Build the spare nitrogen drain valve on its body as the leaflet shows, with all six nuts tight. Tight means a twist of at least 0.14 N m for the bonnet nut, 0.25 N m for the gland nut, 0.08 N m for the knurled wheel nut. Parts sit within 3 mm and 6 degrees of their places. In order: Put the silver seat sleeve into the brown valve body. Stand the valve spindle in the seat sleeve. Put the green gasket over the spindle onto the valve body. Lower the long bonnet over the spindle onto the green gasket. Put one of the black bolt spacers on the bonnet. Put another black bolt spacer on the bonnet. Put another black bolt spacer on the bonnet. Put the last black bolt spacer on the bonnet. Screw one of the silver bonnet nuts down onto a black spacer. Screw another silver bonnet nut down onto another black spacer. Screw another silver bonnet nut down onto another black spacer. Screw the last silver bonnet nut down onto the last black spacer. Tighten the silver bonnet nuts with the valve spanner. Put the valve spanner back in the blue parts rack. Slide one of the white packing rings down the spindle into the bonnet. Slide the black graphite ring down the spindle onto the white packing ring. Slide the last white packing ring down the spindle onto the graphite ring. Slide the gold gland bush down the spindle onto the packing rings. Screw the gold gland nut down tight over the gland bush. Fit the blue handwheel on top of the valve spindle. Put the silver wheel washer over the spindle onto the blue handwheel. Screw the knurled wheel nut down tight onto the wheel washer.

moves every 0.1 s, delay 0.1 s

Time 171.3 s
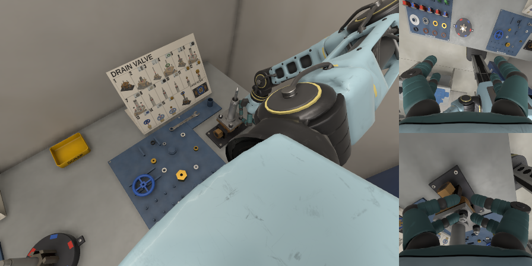C558 R551658370486599497518500402015t519485609i519516609m481516609r481484609e583543331 L397520239500600500561500579100t519558631i519442631m481442631r481558631e417499173 E448558

R478500501
R481499490
R488499485
R498499486
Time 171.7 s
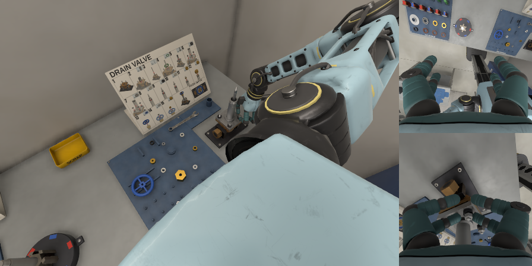C558 R545658370486599497518500402015t519485609i519516609m481517609r481484609e581544333 L396520239500600500561500579100t519558631i519442631m481442631r481558631e416499173 E448558

hold
hold
hold
hold
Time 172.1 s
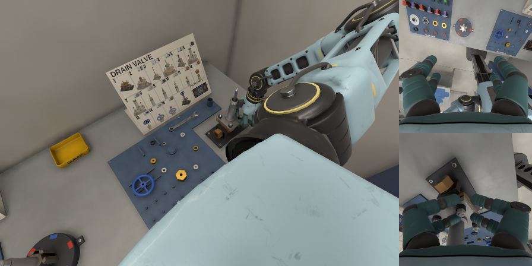C558 R546658368486599497518500402015t519485609i519516609m481516609r481484609e582543332 L397520239500600500561500579100t519558631i519442631m481442631r481558631e416499173 E448558

R511500501e504500496
R521499504e506501494
R520499509
R510499512
